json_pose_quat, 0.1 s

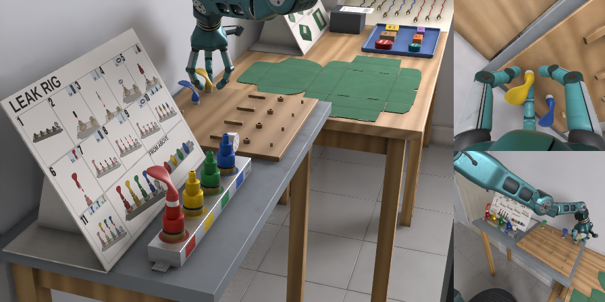R 500 -433 25, 0 0 -100, -19 98 0, 36, tips 0 -26 152, 23 13 152, -23 13 152. Base. Camera 262 1167 605, 11 -90 -43, -99 -12 0
{"arm": {"position": [0.500, -0.433, 0.025], "rotation": [0.001, 0.095, -0.996, 0.001], "gripper": 0.036, "thumb": [0.000, -0.026, 0.152], "index": [0.023, 0.013, 0.152], "middle": [-0.023, 0.013, 0.152]}, "base": [0.000, 0.000, 0.000]}

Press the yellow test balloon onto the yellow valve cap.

{"arm": {"position": [0.500, -0.433, 0.021], "rotation": [0.000, 0.094, -0.996, 0.001], "gripper": 0.025, "thumb": [0.000, -0.020, 0.150], "index": [0.016, 0.009, 0.149], "middle": [-0.016, 0.009, 0.149]}}
